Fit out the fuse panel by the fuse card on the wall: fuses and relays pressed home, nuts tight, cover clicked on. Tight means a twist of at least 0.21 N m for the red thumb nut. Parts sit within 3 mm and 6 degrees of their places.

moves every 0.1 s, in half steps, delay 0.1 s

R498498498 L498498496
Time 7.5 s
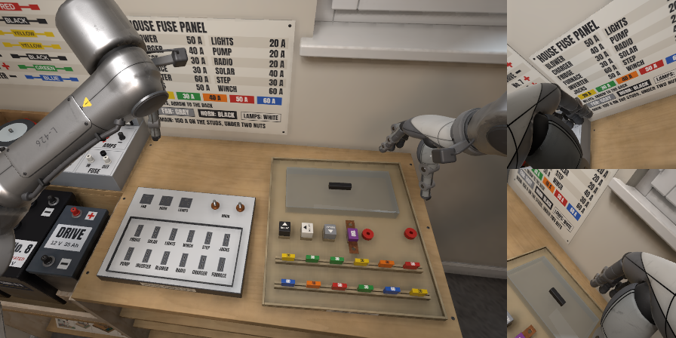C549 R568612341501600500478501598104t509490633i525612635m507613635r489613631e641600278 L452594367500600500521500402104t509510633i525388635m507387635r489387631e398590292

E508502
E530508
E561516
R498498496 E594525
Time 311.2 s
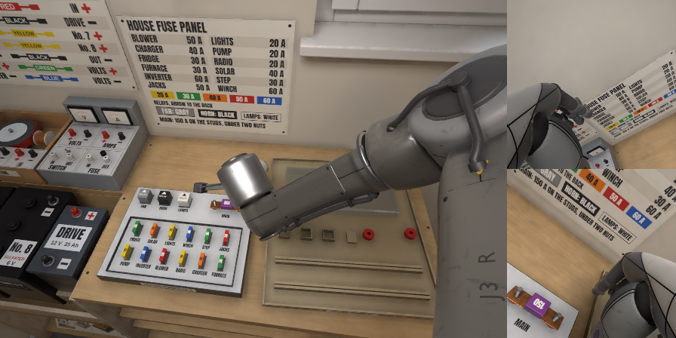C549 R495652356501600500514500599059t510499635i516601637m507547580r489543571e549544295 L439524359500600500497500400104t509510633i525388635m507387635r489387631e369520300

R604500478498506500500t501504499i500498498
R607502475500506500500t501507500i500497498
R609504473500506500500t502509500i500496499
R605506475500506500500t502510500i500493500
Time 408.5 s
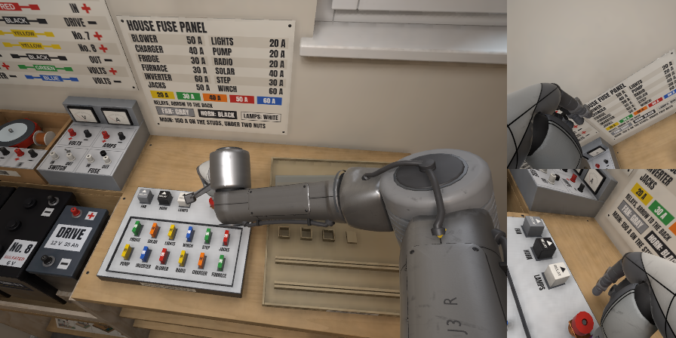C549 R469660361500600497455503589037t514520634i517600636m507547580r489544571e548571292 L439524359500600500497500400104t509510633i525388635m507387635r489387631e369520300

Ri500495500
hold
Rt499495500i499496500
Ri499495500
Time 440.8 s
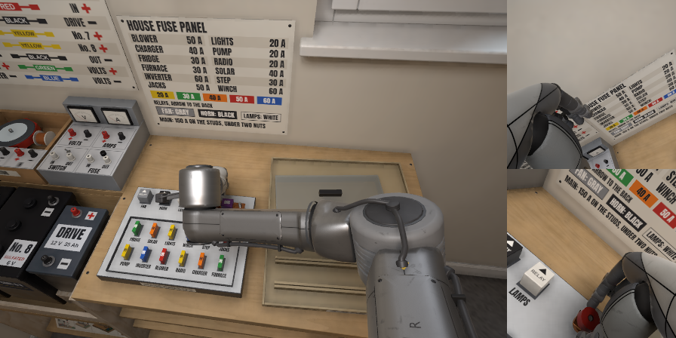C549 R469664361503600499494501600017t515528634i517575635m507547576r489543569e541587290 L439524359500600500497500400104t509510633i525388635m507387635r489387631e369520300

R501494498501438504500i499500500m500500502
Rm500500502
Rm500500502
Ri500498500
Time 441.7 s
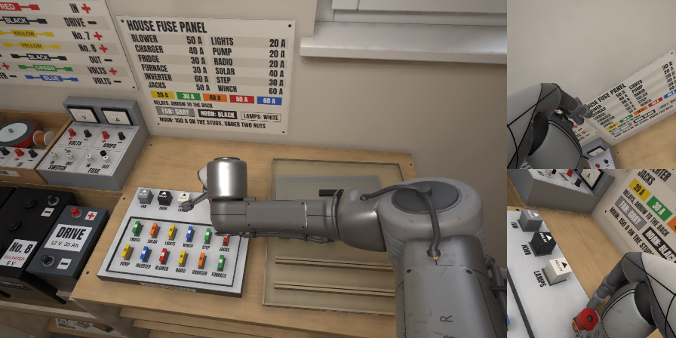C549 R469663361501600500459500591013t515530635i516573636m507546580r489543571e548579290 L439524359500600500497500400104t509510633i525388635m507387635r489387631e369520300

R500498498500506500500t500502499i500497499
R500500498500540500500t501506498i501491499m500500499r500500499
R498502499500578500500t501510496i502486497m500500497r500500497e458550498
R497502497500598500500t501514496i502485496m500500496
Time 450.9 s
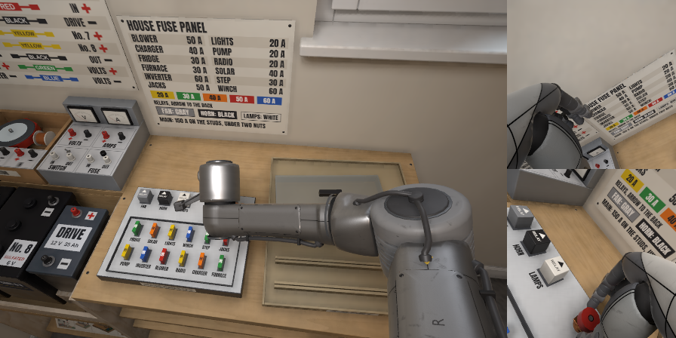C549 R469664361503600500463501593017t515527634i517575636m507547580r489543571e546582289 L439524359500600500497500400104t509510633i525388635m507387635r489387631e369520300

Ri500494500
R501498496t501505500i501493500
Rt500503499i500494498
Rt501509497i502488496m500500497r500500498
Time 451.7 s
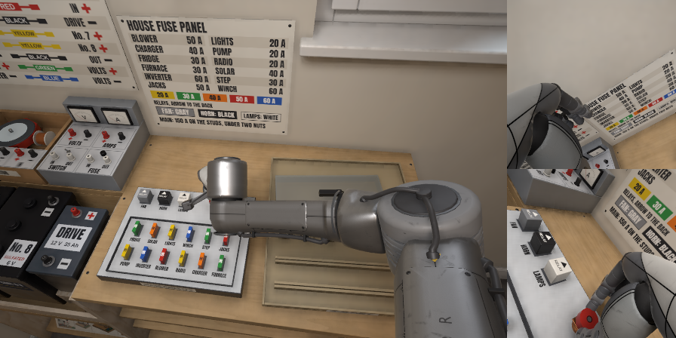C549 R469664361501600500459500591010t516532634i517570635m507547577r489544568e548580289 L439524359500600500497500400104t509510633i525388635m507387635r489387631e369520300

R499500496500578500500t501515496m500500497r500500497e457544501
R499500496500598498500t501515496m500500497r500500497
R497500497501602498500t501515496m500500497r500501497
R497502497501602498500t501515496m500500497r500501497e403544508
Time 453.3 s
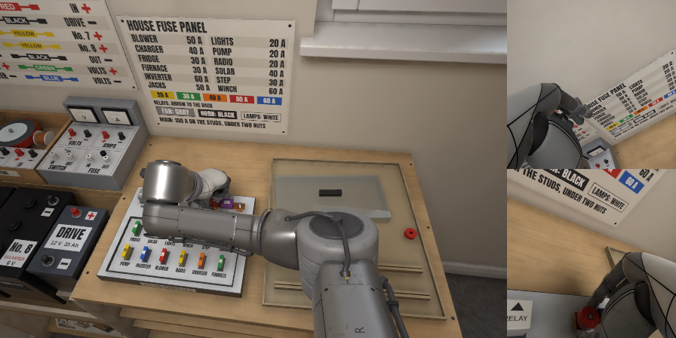C549 R469664362501600499563501578016t515528634i517574636m507547572r489544564e524595290 L439524359500600500497500400104t509510633i525388635m507387635r489387631e369520300

R502496500500422502500r500500504e574470498
R503496495500402500500m500500502r500500504
R501496496500398502500m500500502r500500503e580456496
R501496498500398502500m500500502r500500503
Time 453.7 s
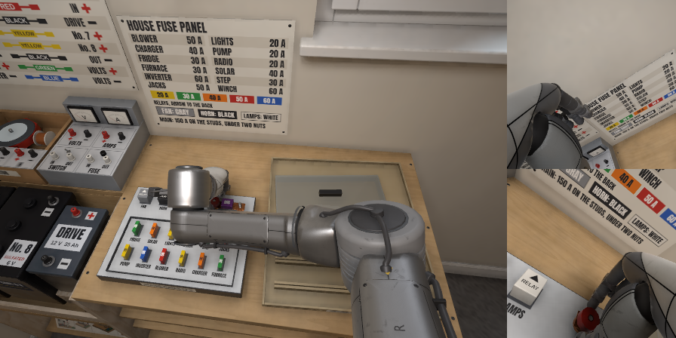C549 R469664361502600499512501599017t515528634i517575636m507547576r489543568e537590289 L439524359500600500497500400104t509510633i525388635m507387635r489387631e369520300

R501494498500404502500
R500494498499438504500m500500502
R500496498499476504500m499500502
Rm499500502
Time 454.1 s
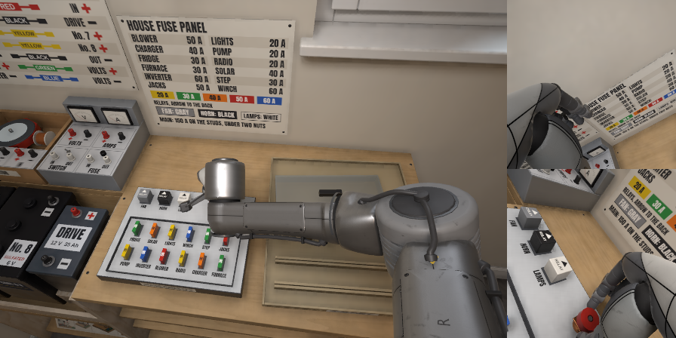C549 R469664361502600500459501591017t515528634i517575636m507547578r489543571e548581289 L439524359500600500497500400104t509510633i525388635m507387635r489387631e369520300

Ri500498500m500500502
Rt501503501i500494500
hold
Rt501504501i500494500
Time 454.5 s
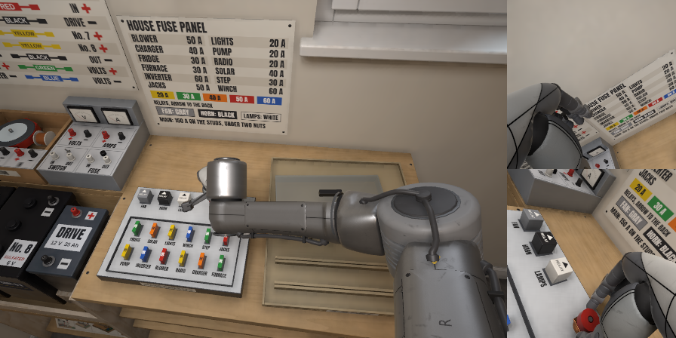C549 R469664361501600500458500591014t515529634i517572636m507547580r489543571e548581289 L439524359500600500497500400104t509510633i525388635m507387635r489387631e369520300

Rt501505500i500499499
Rt500502499i500496499
Rt501508497i501490497m500500499r500500499
Rt501514496i502483496m500500496r500500497
R500498498500506500500t502518495i503480494
R500498498500542500500t501517495m500500496r500500497e480522501
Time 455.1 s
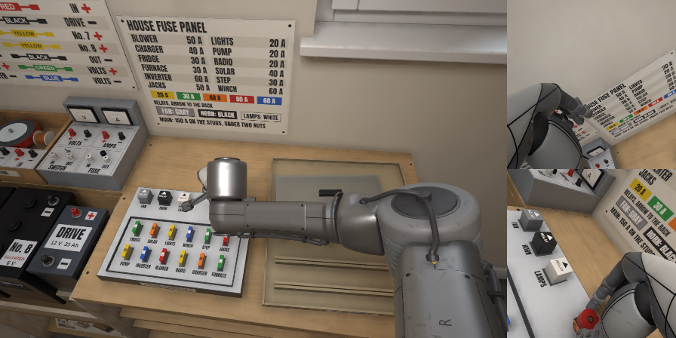C549 R469664361501600500458500591011t515531634i517570636m507547579r489543570e548581289 L439524359500600500497500400104t509510633i525388635m507387635r489387631e369520300

R499500496500580500500t502518495m500500497r500500497
R499500496500598498500t501518495m500500497r500500497e435550502
R500502498500602498500t501517495m500500497r500500497
R499502496501602498500t501517495m500500497r500501497e405542508
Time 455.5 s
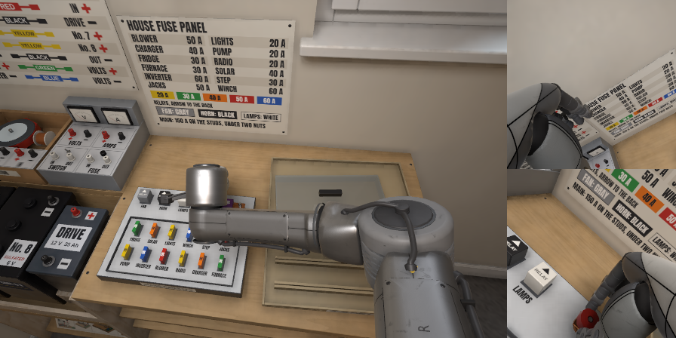C549 R469664362500600499504501600010t515532634i517569636m507547574r489544566e541588289 L439524359500600500497500400104t509510633i525388635m507387635r489387631e369520300

R499502494501594498500t501513497i502486496r500500498
R499502494499560496500t500504499i500495499m500500501r500500501
R500502494499524496500t500499500i500501500m500500502
hold
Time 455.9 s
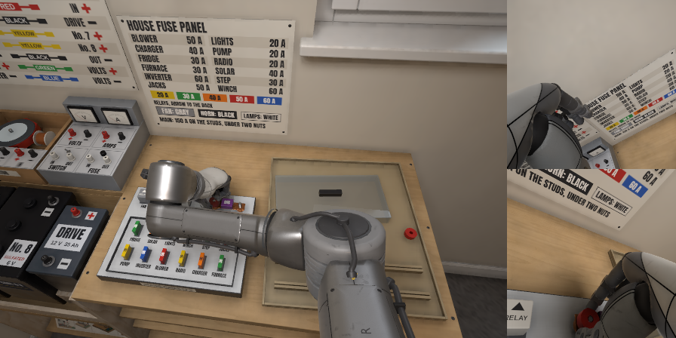C549 R469664362500600499562501579010t515532634i517570636m507547572r489544563e526595290 L439524359500600500497500400104t509510633i525388635m507387635r489387631e369520300

Rt500499500
Rt500499500i500500499
Rt500497500i500502500
Rt499496500i500503500
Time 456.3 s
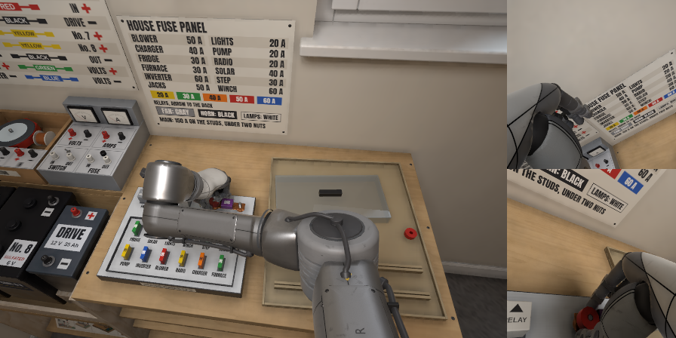C549 R469664362501600499563500577013t515530634i517572636m507547574r489544565e524596290 L439524359500600500497500400104t509510633i525388635m507387635r489387631e369520300

Ri500503500
R500498498
R500498498500494500500m500500503r500500503
R500498500500458500500i499499500m500500505r500500505e537484501
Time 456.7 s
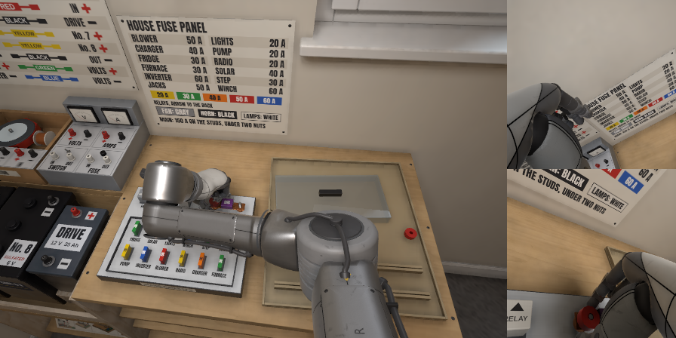C549 R469664362501600499563500577018t515527634i517576636m507547574r489544565e524596290 L439524359500600500497500400104t509510633i525388635m507387635r489387631e369520300

R502496500500422502500
R504496499500402502500r500500503e588462496
R503494497500398502500m499500502r500500502
R501492498499398502500
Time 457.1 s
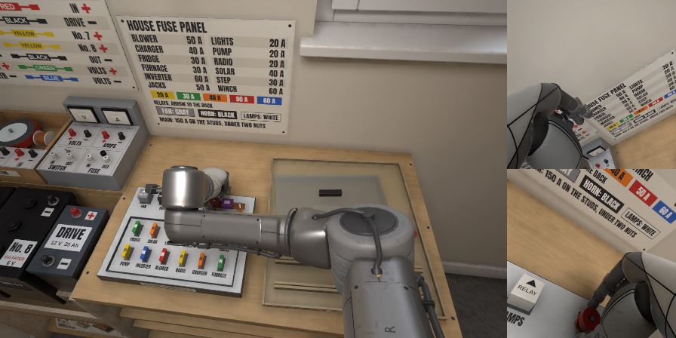C549 R469665362502600499522500598018t515527634i516575636m507547578r489544570e537591289 L439524359500600500497500400104t509510633i525388635m507387635r489387631e369520300

R501494496499404502500e550444504
R501494498501438504500
hold
hold
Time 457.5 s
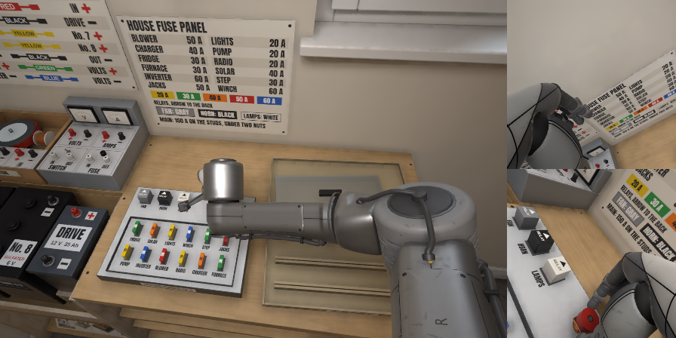C549 R469664361502600500460500592018t515527634i516575636m507547580r489544571e548581289 L439524359500600500497500400104t509510633i525388635m507387635r489387631e369520300

Rt500502500i500497500
R500498498500500500500t501505500i500494500
R500498498i500493500
Rt501504500i501493499
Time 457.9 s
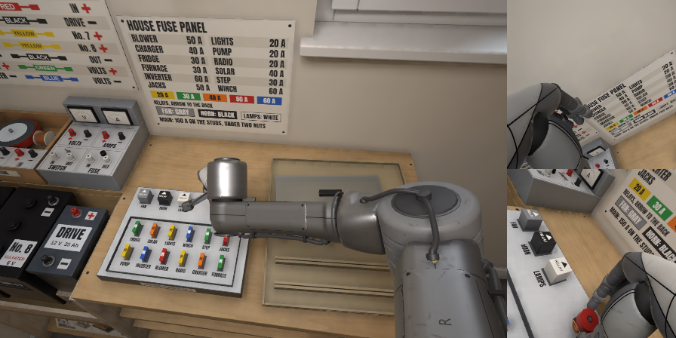C549 R469664361501600500459500591015t515528634i516573636m506547580r489544571e548581289 L439524359500600500497500400104t509510633i525388635m507387635r489387631e369520300

Rt500501500i500498499
Rt500505499i501492498
Rt501512497i502486496m500500497r500500497
Rt502517495i503481494
R499498496500506500500t501516495m500500496r500500497
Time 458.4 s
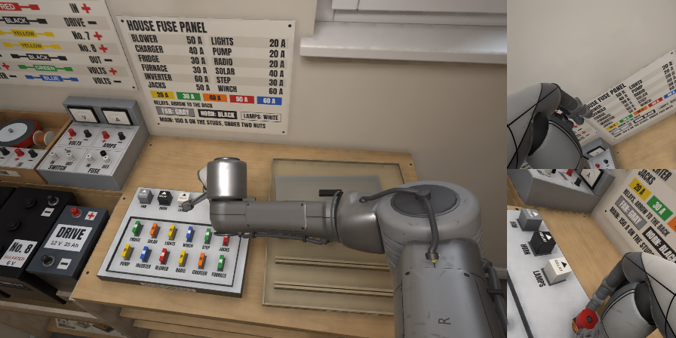C549 R469664361501600500459500591010t515532634i517569636m507547578r489544570e548581289 L439524359500600500497500400104t509510633i525388635m507387635r489387631e369520300

R499498496500540500500t501516495m500500497r500500497
R499500496500578500500t501516495m500500497r500500497e458546496
R499500496500598500500t501516495m500500497r500500497
R497502497500602498500t501515495i502481494m500500497r500501497
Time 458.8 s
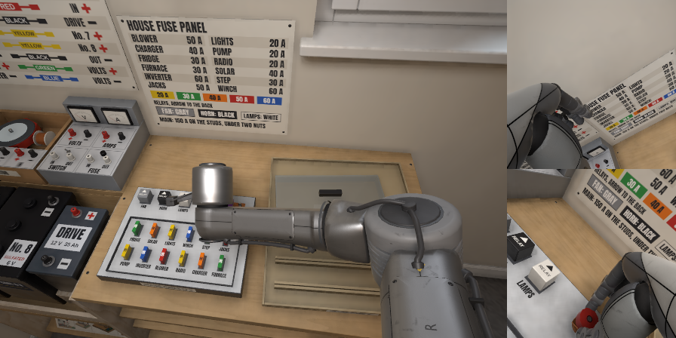C549 R469664362500600499495501600009t516532634i517569636m507547574r489544566e545586289 L439524359500600500497500400104t509510633i525388635m507387635r489387631e369520300

R497502497500602498500t501516495m500500497r500501497e403542510
R499502494500596498500t501512497i502486496r500500498
R499502494501562496500t500504499i501496499m500500501r500499501
Rt500501500i501501500r500499502
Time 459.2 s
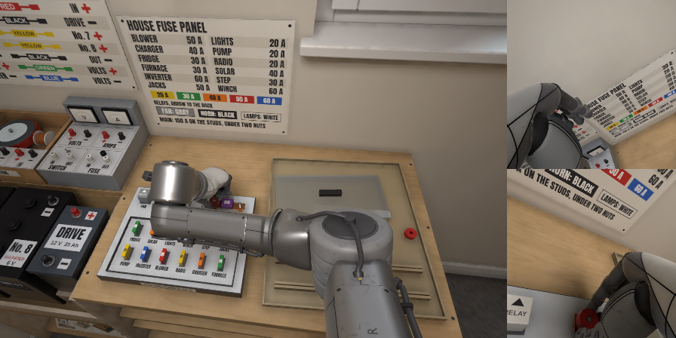C549 R469664362499600499560501580010t516532634i517569636m507547571r489544563e528595289 L439524359500600500497500400104t509510633i525388635m507387635r489387631e369520300

R499500494500504498500t500499500
R501500496i500500499
Rt500498500i500499500
Rt500497500i500502500
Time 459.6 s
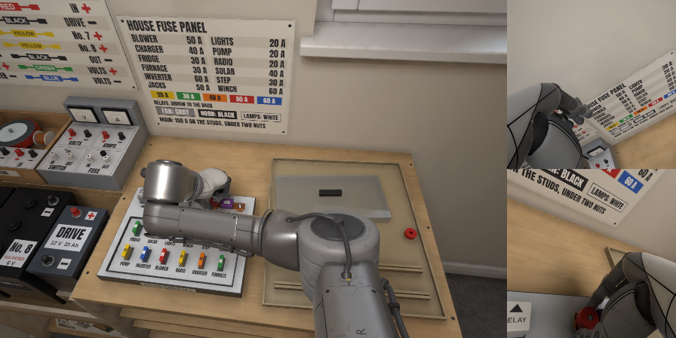C549 R469664362500600499564501577012t515531634i517572635m507547573r489544565e525596290 L439524359500600500497500400104t509510633i525388635m507387635r489387631e369520300

Rt499497500i500503500
Rt500498500
R501498498m500500501
R501498498500494500500t500499500m500500504r500500503
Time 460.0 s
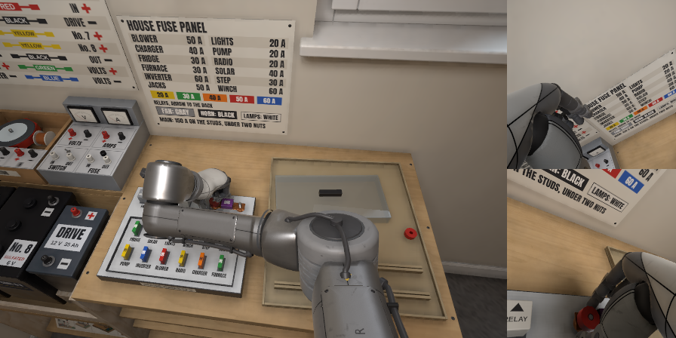C549 R469664362501600499563500577016t515528634i517574636m507547573r489544565e524596290 L439524359500600500497500400104t509510633i525388635m507387635r489387631e369520300

R502498500500458500500m500500505r500500505
R502496500500422500500i499500500m500500502r500500505e572470500
R501496498500402502500m500500502r500500504
R501494498500398502500m500500502e581456496
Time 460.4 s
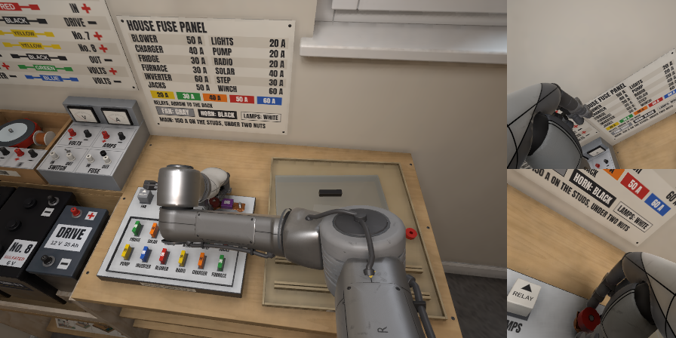C549 R469664362502600499531500595017t515528634i517575636m507547577r489543570e532593289 L439524359500600500497500400104t509510633i525388635m507387635r489387631e369520300

R501494498500398502500
R501494498499404502500m500500502
R500494498499438504500e526460504
R500494498501476504500
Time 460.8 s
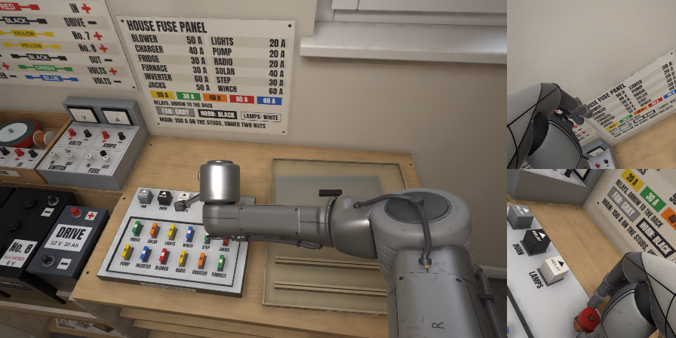C549 R469664361503600500463501593017t515528634i516575636m507547579r489543571e546583289 L439524359500600500497500400104t509510633i525388635m507387635r489387631e369520300

hold
Rt500499501
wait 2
Rt500502500i500498500
Rt501506500i500495500
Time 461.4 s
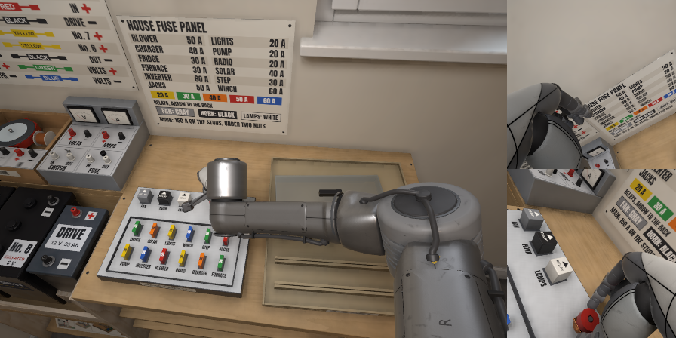C549 R469664361501600500458500591018t515527635i516575636m507547580r489543571e548581289 L439524359500600500497500400104t509510633i525388635m507387635r489387631e369520300

Rt501506500i500494500
Rt501506500i500494500
Rt500503499i500496499
Rt501509497i502490497m500500499r500500498
Rt501515495i502484495m500500496r500500497
Rt502518495i503482495r500500497
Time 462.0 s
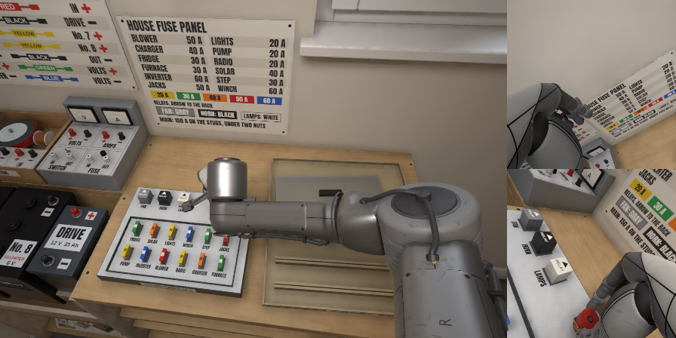C549 R469664361501600500458500591011t515531634i517571636m507547579r489543570e548581289 L439524359500600500497500400104t509510633i525388635m507387635r489387631e369520300

R501498498500506500500t501517495m500500496r500500497
R501498498500542500500t501517495m500500497r500500497
R499500496500580500500t501517495m500500497r500500497e458546498
R499500496500598500500t501517495m500500497r500500497
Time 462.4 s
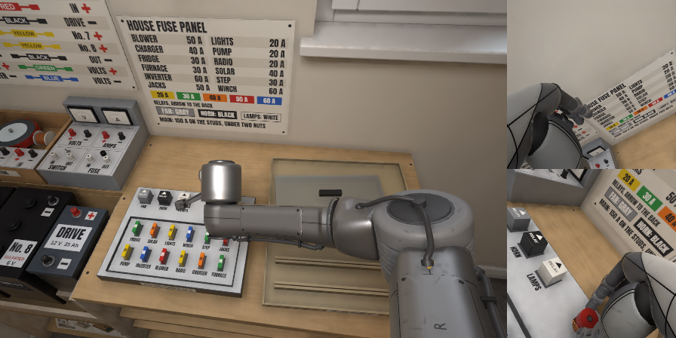C549 R469664361501600500477500597010t516533634i517570636m507547574r489544566e547584288 L439524359500600500497500400104t509510633i525388635m507387635r489387631e369520300

R497502497500602498500t501516495m500500497r500501497
R497502497500602498500t501517495m500500497r500501497e403542508
R499502496499594496500t501513496i501487496r500500498
R499502494499560496500t500504499i500496499m500500501r500499501
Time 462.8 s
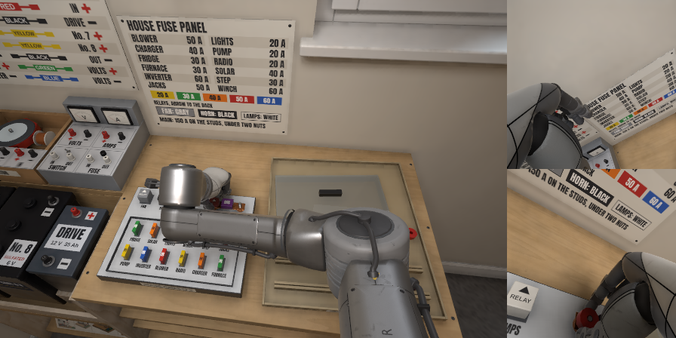C549 R469664362499600499548501588010t516532634i517570636m507547570r489544562e533593289 L439524359500600500497500400104t509510633i525388635m507387635r489387631e369520300

Rt500499500i500501500m500500502
R501502496500504498500
Ri501500500r500500501
R501500496t500499500
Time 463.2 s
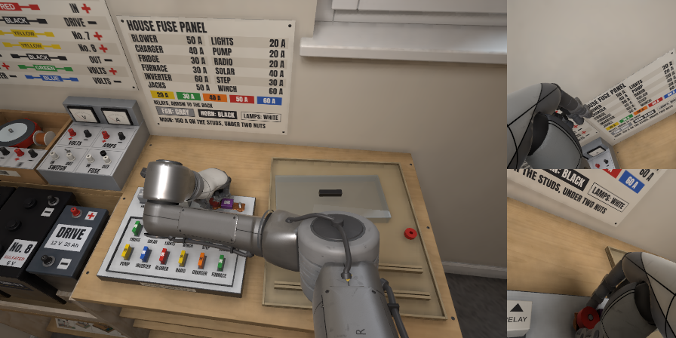C549 R469664362500600499563501577012t515531634i517572636m507547572r489543564e525596289 L439524359500600500497500400104t509510633i525388635m507387635r489387631e369520300

Rt499497500i500502500
Rt499496500i500503500
hold
Rt500499500
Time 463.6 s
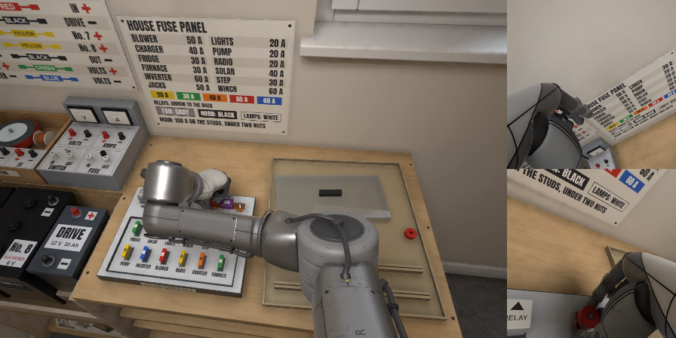C549 R469665362501600499563501577016t515528634i518575636m507547572r489543564e524596289 L439524359500600500497500400104t509510633i525388635m507387635r489387631e369520300

R501498498502494500500t500499500i499500500m500500504r500500503
R502496500502460500500m500500506r500500505
R502494500500422500500m500500506r500500505e574470500
R501494498499402502500m500500502r500500504
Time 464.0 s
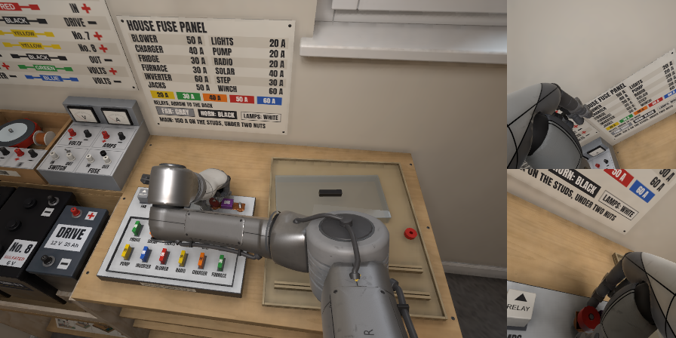C549 R469665362502600499547500588018t515527634i517575636m507547577r489543568e528595289 L439524359500600500497500400104t509510633i525388635m507387635r489387631e369520300

R501494496499398502500m500500502e581454496
R501494498500398502500m500500502
R502492500500404502500
R501494498501438504500e526462504
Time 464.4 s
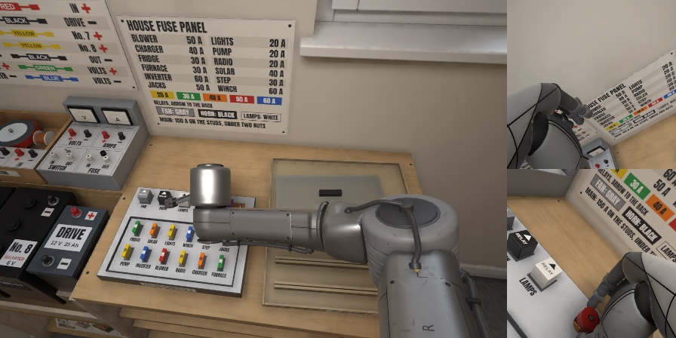C549 R469664361503600500476501597018t515527634i517575636m507546579r489543571e544586289 L439524359500600500497500400104t509510633i525388635m507387635r489387631e369520300

hold
hold
Rt500501500i499497499
Rt501504500i500493499
Ri500494500
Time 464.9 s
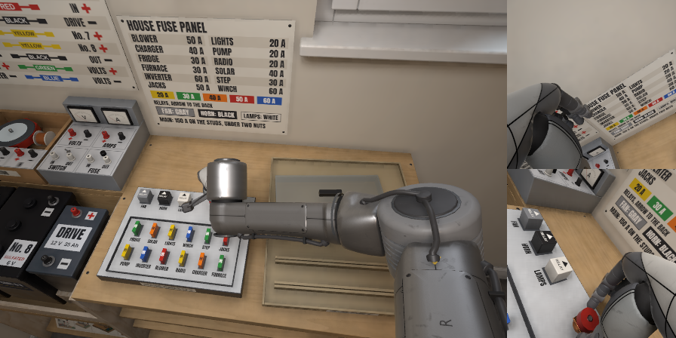C549 R469664361501600501459500591018t515527634i517575636m507546580r489543571e548581289 L439524359500600500497500400104t509510633i525388635m507387635r489387631e369520300

Rt501504500i500498500
Rt501504500i500501500
Rt500501500
Rt500504499i501491498
Rt501510497i502484496m500500497r500500497
R500498498500506500500t501515495i503480494
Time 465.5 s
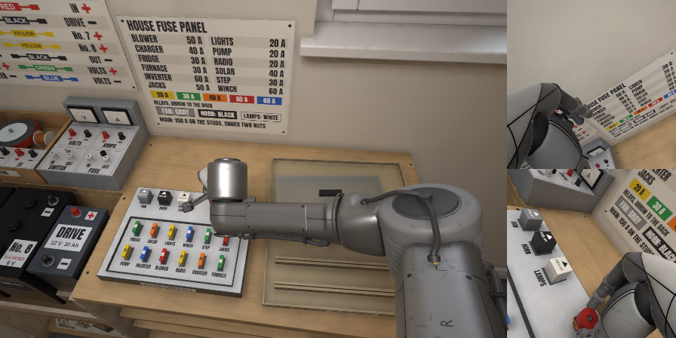C549 R469664361501600501459500591012t515531634i517572636m507547580r489543571e548581289 L439524359500600500497500400104t509510633i525388635m507387635r489387631e369520300

R499500496500540500500t501515495m500500496r500500497
R499500496500578500500t501515496m500500497r500500497e458548498
R499500496500598500500t501515496i502483495m500500497r500500497
R497502497500602498500t501515496m500500497r500500497e416548509
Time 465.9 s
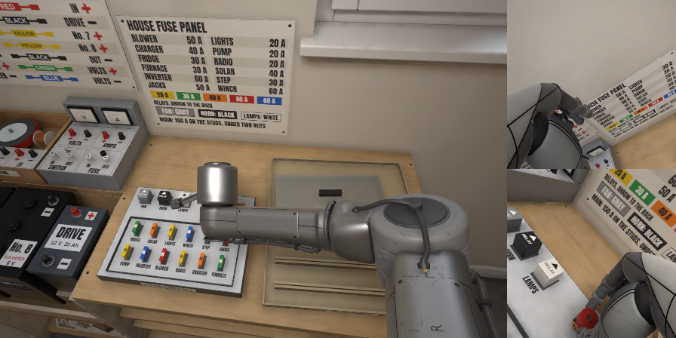C549 R469664361501600500486500599010t516532634i517570635m507547576r489543567e545586288 L439524359500600500497500400104t509510633i525388635m507387635r489387631e369520300

R497502497500602498500t501515496m500500497r500501497
R499502496500596498500t501511497i501487496r500500498
R499504494499562496500t500504499i500496499m500500501r500500501e427518506
R499504494499524496500t500500499i500501500m500500502
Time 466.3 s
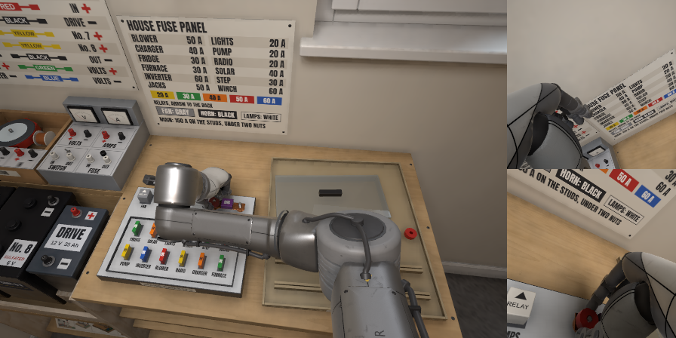C549 R469664362499600499555501583010t516532634i517570635m507547572r489544563e528596289 L439524359500600500497500400104t509510633i525388635m507387635r489387631e369520300

Rt500499500
R503502495t500499500i501500500
Rt500499501i501500500
Rt499498500i500501500
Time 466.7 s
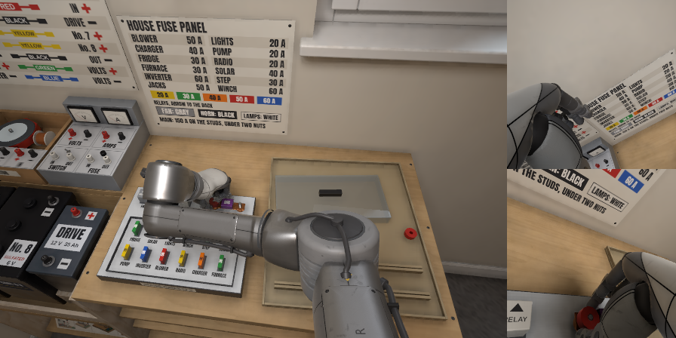C549 R469664362500600499564501577012t515531633i517573636m507547574r489544565e525596290 L439524359500600500497500400104t509510633i525388635m507387635r489387631e369520300

Ri500501500
hold
Rt500499500
R500498498500494500500i500500499
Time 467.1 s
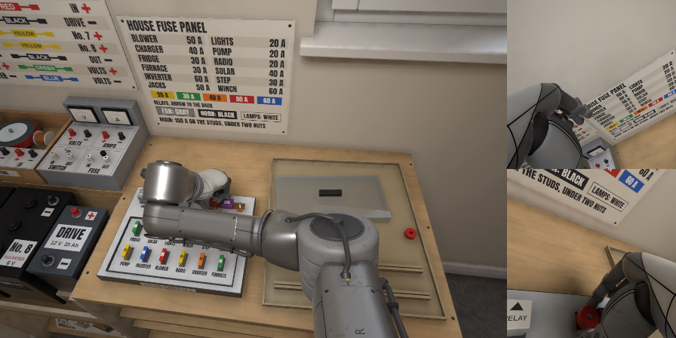C549 R469665362501600499563501577015t515529634i518574636m507547574r489544565e525596290 L439524359500600500497500400104t509510633i525388635m507387635r489387631e369520300

R500496500500458500500
R502496500500422500500
R503496497500402502500m500500501r500500501e587462494
R503494495500398502500t500499500i499500500m500500503r500500504
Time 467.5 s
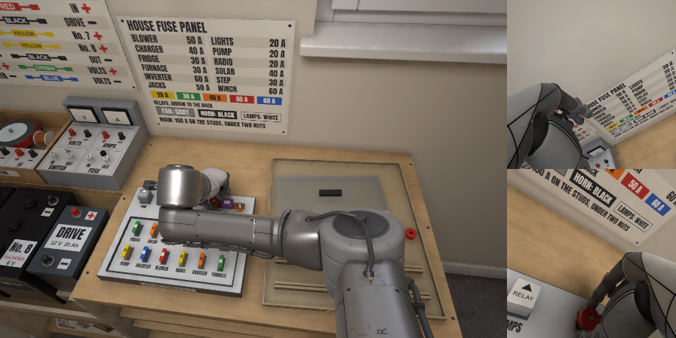C549 R469665362502600499531500595015t515529634i518574635m507547574r489544565e532594289 L439524359500600500497500400104t509510633i525388635m507387635r489387631e369520300

R501494498500398502500m499500504r500500505e567448497
R500494498499404504500t500498501i499501501m499500504
R500494498499438504500r500500502
Rt500499500r500500501
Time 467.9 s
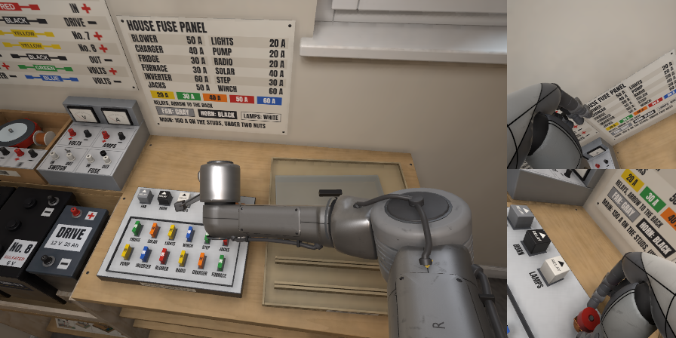C549 R469664361502600500462501593017t515527634i517575635m507546578r489544570e546583289 L439524359500600500497500400104t509510633i525388635m507387635r489387631e369520300

Rm500501501r500500501
Rt501503500i500497500m500501501
Rt501505500i500494499
Ri500494499m500500501
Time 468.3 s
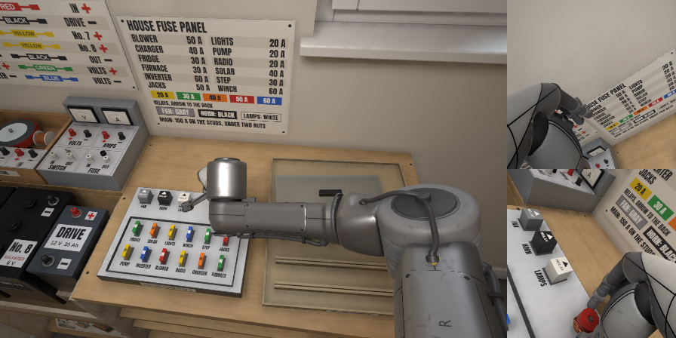C549 R469664361501600500459501591016t515528634i517574636m507547579r489544571e548582289 L439524359500600500497500400104t509510633i525388635m507387635r489387631e369520300

Rt501504500i500494500
Rt501503500i499500500
Rt500501499i500498499
R501498498t500508498i501492497m500500498r500500498
Rt501514496i502485496m500500496r500500497
R500498498500506500500t501516495i502483495r500500497
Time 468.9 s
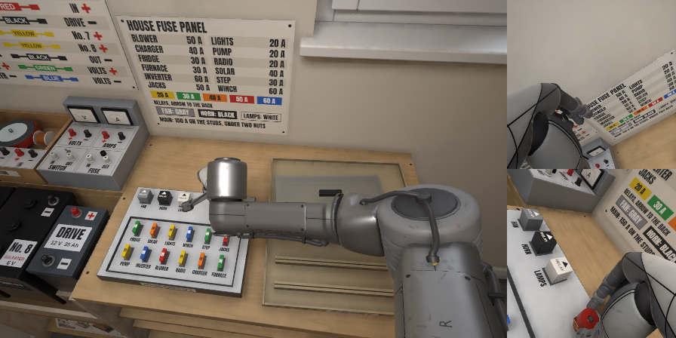C549 R469664361501600500459500591011t516532634i516571635m507547580r489544571e548582289 L439524359500600500497500400104t509510633i525388635m507387635r489387631e369520300

R500498498500540500500t501515495m500500497r500500497
R501500496500578500500t501516495m500500497r500500497e458546498
R501500496501598498500t501516495m500500497r500500497
R500500498501602498500t501515496i503484495m500500497r500500497
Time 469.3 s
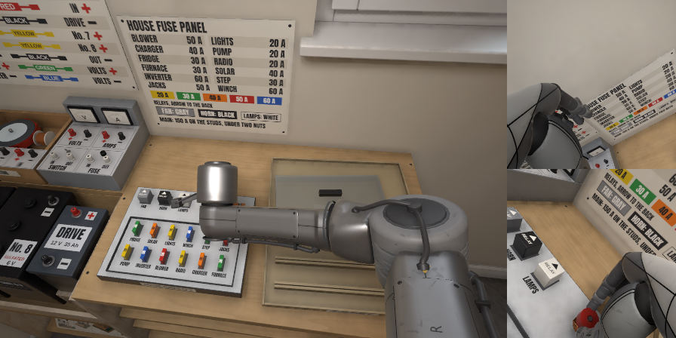C549 R469664361500600499486501599009t516533633i516570635m507547576r489544567e545587288 L439524359500600500497500400104t509510633i525388635m507387635r489387631e369520300

R500502498500602498500t501515496m500500497r500501497e405542509
R501502496500596498500t501512497i502488497r500500498
R501502496501562496500t500504499i500496499m500500501r500500501
Rt500500499i499501500
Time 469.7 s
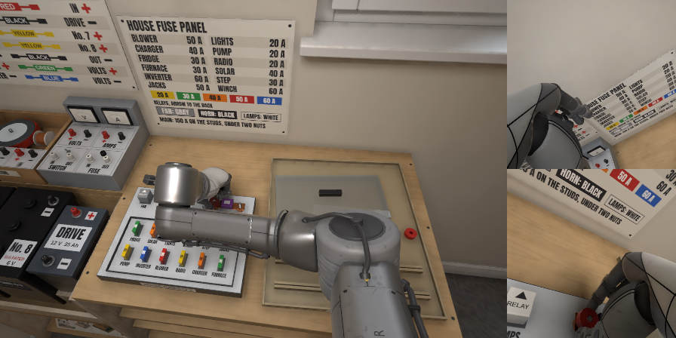C549 R469664362499600499555501583009t516533634i517569635m507547572r489544563e528595289 L439524359500600500497500400104t509510633i525388635m507387635r489387631e369520300

R501502496500504498500t500499500
Ri500501500r500500501
Rt500499500
Rt500498500i500502500
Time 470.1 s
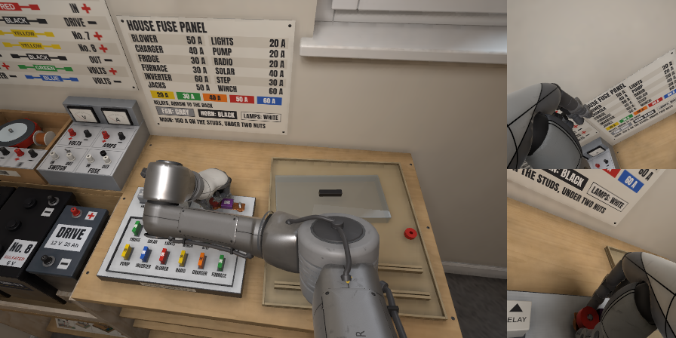C549 R469665362500600499564501577012t515531634i516572635m507547573r489544565e525597289 L439524359500600500497500400104t509510633i525388635m507387635r489387631e369520300

hold
R501496498500494500500
R501496498500458500500t500498500m500500502r500500502e537482501
R501496498500420500500m500499504r500500504
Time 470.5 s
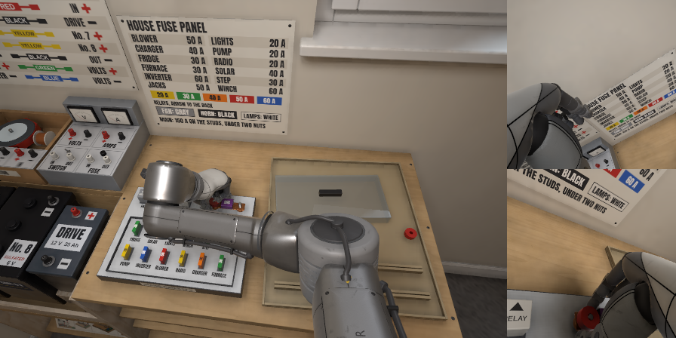C549 R469665362501600499562501578015t515530634i517574635m507547574r489544565e525597289 L439524359500600500497500400104t509510633i525388635m507387635r489387631e369520300

R501494498500402502500t500498500m500500505r500500505e586462497
R503496497500398502500m500499503
R501494498500398502500m500500502e568450499
R500494498500404502500m500500502r500500501
